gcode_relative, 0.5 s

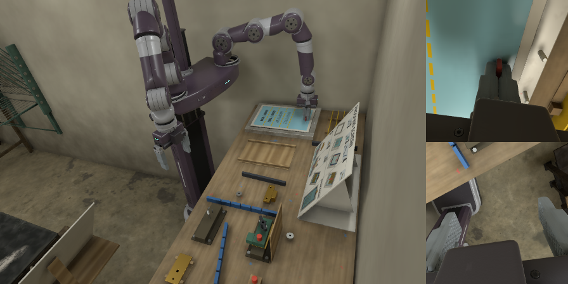R 322 -433 297, 0 0 -100, 0 -100 0, 94. L 419 336 43, -1 0 -100, 96 28 -1, 5. Base. Camera 994 -870 904, -59 55 -59, 75 65 -15

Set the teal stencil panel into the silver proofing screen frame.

T2 G91 G1 X0.8 Y-0.7 Z-3.5 A0.0 B0.0 C0.0 S0.0
